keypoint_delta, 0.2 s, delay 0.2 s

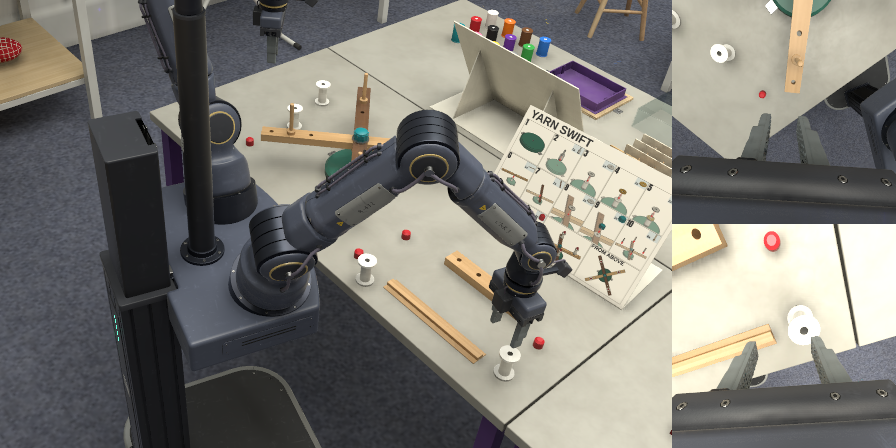R 412 1151 1026, 0 100 0, 43 1 -90, 58. L -86 947 1676, 0 100 0, -6 0 -100, 28. Base. Camera 1260, 5 66 75, 100 -7 0

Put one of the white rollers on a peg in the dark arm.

R514523478502501501501500500 L500500500 B500500500
